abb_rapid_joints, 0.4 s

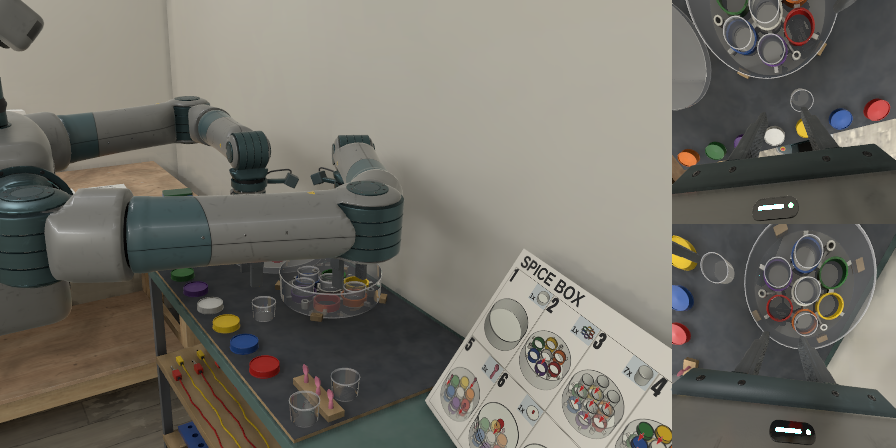R joints 90 25 -88 90 -91 91 -36, 651 -99 93, 1 0 -100, 98 19 1, 54. L joints 91 20 -89 116 -89 91 -92, 487 17 93, 0 0 -100, -14 -99 0, 62. Torso joints 680. Base. Camera 5 -1057 646, 50 79 -35, 85 -53 2
T_ROB_R: MoveAbsJ [89.7,25.0,-87.9,90.0,-90.8,91.4,-36.2], vmax, fine, tool0;
T_ROB_R: g_MoveTo 54.5;
T_ROB_L: MoveAbsJ [90.7,19.8,-89.5,115.8,-89.2,90.7,-92.3], vmax, fine, tool0;
T_ROB_L: g_MoveTo 61.9;
Set_torso [680.0];
Set_base [0.0,0.0,0.0];

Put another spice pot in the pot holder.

T_ROB_R: MoveAbsJ [89.9,39.6,-88.0,109.9,-89.7,91.5,-12.2], vmax, fine, tool0;
T_ROB_L: MoveAbsJ [89.7,16.0,-90.3,112.5,-90.6,90.0,-91.9], vmax, fine, tool0;
Set_base [0.1,0.0,0.0];
